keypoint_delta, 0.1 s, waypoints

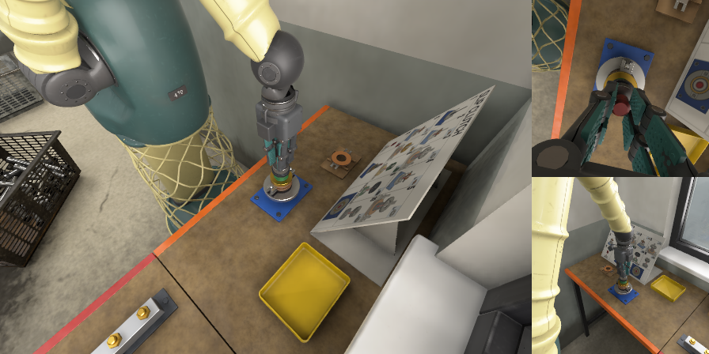R 3 430 393, 0 100 0, 74 0 -67, 18. Base. Camera 588, -6 79 61, 100 7 0

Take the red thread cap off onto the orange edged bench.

R500494500506500495494500505 B501500500
